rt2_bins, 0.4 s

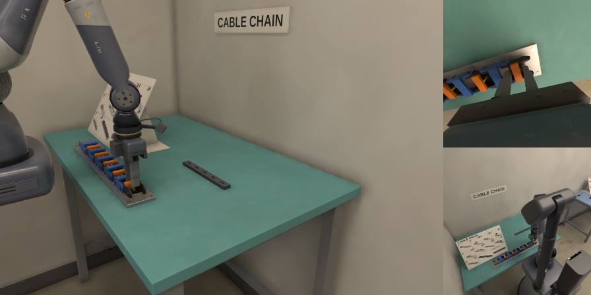R 345 -101 49, 0 0 -100, 0 -100 0, 27. Base. Camera 74 -864 414, 56 76 -33, 81 -59 1

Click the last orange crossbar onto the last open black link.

0 129 128 133 128 128 128 183 128 128 128
